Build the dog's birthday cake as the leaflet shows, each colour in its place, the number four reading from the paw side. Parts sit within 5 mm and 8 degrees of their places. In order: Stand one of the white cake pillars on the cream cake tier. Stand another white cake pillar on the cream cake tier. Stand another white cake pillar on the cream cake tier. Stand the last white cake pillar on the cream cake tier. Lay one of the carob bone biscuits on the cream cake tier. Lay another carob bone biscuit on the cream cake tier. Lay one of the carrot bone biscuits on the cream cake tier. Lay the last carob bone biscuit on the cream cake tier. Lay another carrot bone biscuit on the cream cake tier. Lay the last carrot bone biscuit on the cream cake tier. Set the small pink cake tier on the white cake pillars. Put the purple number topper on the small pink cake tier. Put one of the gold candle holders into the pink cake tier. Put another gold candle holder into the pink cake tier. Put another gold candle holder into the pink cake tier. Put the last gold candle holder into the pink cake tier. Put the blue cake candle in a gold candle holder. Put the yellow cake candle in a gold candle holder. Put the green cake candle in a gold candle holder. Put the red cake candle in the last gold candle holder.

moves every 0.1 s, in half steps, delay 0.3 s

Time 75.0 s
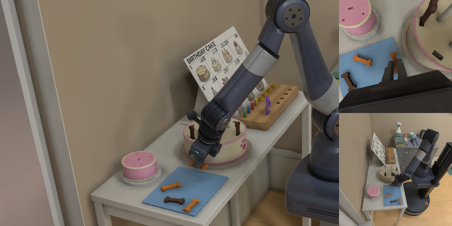C525 R501713617473588540555480581012e570596603

R511478514518456469500
R511478514519456467500
R511478514519456467500
R512480515517458466500
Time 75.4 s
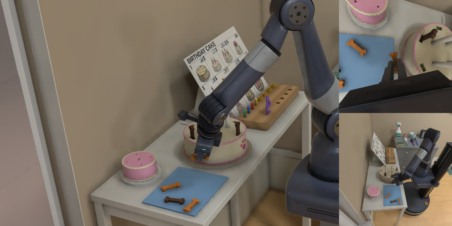C525 R503708619478587545524460588012e572595603

R512480515517458466500
R514480516517458466500
R514482516515458465500
R514482516514458464500
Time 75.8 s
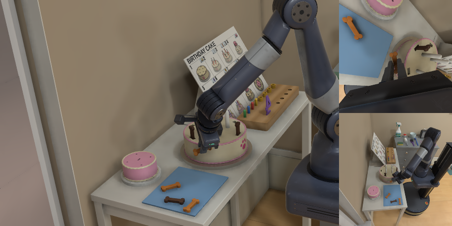C525 R505703622484585550483447583012e574594604

R515482519514458463500
R517482520512460463500
R516484522513460462500
R518484522513460462500
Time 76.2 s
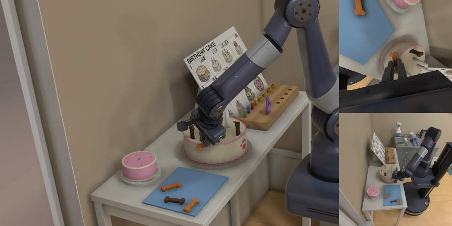C525 R508699626490582556440450562012e576594604

R518484522511462461500
R520486522510464462500
R519488521509466464500
R515492519507474472500
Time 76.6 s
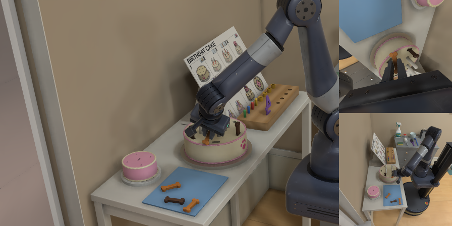C525 R512695630495579561412467535012e577593605

R512498517505480478500
R511504514504484484500
R507508508504490488500
R504510504502494492500
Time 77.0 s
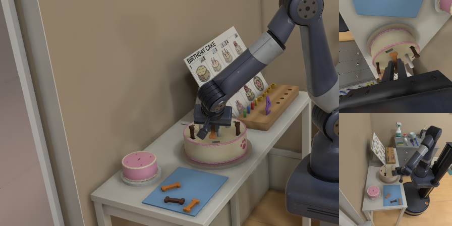C525 R515693634499576565401490510012e579593605

R502508501
R502504501
hold
hold
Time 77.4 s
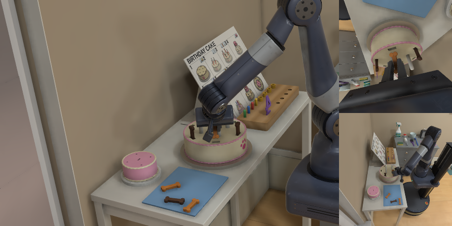C525 R517694636501574567400500501012e577593605

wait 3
R500506500
R500510500
R502510501
R502506501
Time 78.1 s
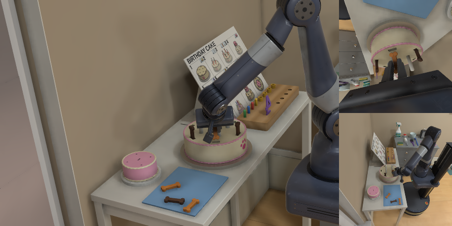C525 R517695636501574567400500501012e577593605

R501504503
R502504505502500501500
R502506501513500500500
R503508495527500500500
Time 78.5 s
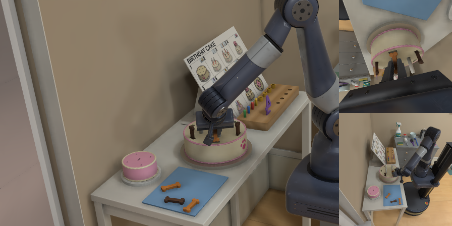C525 R517697636501574567400500501012e575594605

R500510491533500501500
R500508491531500500500
R502512492527500500500
R501510494522500500500
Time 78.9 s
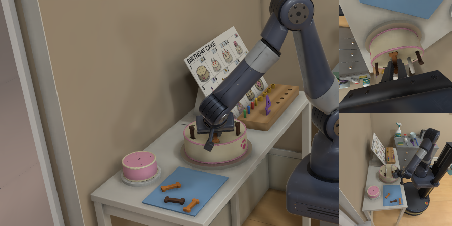C525 R517698636501567574400500501013e571596603

R501508498515500501500
R501506498
R502504501503500499500
hold
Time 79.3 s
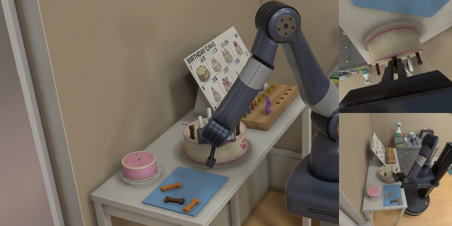C525 R517701634501550587400500501012e561601596

hold
hold
R504498502500500500509
hold
